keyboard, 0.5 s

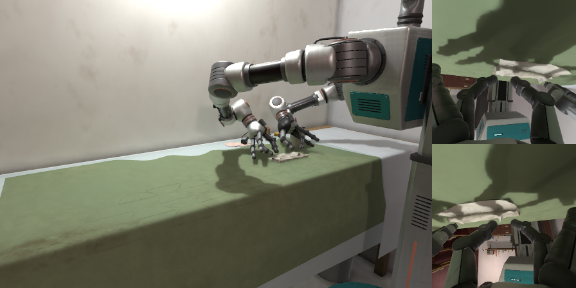R 353 342 1285, 24 67 -70, 94 0 33, 23, tips 0 -21 144, 23 103 129, 0 20 146, -23 102 129. L 238 344 1216, 56 67 -49, 65 0 76, 23, tips 0 21 145, 23 -102 129, 0 -20 147, -23 -102 129. Base. Camera 382, 0 25 97, 100 -1 0

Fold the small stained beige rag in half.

R> d9 r63 s2 i12 j4 L> a10 r22 w4 q12 j7
